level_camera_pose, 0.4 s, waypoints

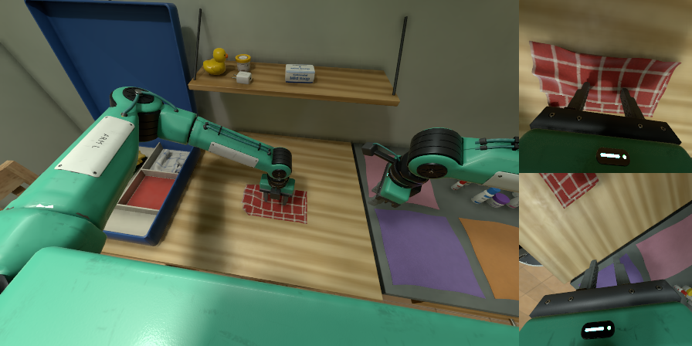R 321 457 279, 3 98 17, 51 -16 84, 30. L 59 626 365, 1 100 0, 97 -1 -22, 59. Base. Head 9 52. Camera 648, 0 79 62, 100 0 0
R580614320503598517551484584030 L515656341501600500597499478059 B500500500 E500500

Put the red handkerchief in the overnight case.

L514659341501600500597499478059 E499500
